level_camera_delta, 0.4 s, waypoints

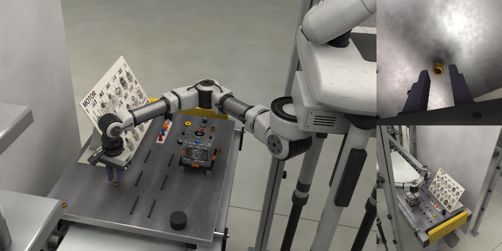R -222 934 1050, 0 100 0, -89 0 45, 29. Base. Camera 965, 2 56 83, 100 -3 0

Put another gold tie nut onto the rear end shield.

R500516500500500500500 B500500500
